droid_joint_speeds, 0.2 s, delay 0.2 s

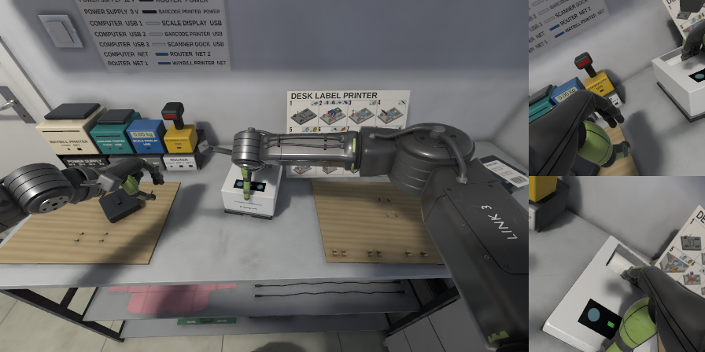R joints 92 8 -101 83 55 -76 95, 564 38 928, 2 5 -100, 98 -17 1, 96, tips 15 -19 120, 21 112 120, 4 108 125, -12 111 119, -29 104 102. L joints 54 80 -58 121 57 -41 50, 488 285 973, 23 -26 -94, -96 8 -26, 29, tips 15 -25 124, 23 -69 126, 6 -69 125, -10 -40 66, -22 -39 60. Torso joints 407. Base. Head 0 43. Camera 106 3 1380, 72 0 -69, 0 -100 0

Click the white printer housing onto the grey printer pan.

[0.00, 0.00, 0.00, 0.00, 0.00, 0.00, 0.00, 0.00, 0.000, 0.000, 0.000, 0.000, 0.000, 0.000, 0.000, 0.000, 0.000, 0.000, 0.000, 0.000, 0.000, 0.000, 0.000, 0.00, 0.00, 0.00, 0.00, 0.00, 0.00, 0.00, 0.69, 0.000, 0.000, 0.000, 0.000, 0.000, 0.000, 0.000, 0.000, 0.000, 0.000, 0.000, 0.000, 0.000, 0.000, 0.000, 0.000, 0.000, 0.000, 0.00, 0.00, 0.00]
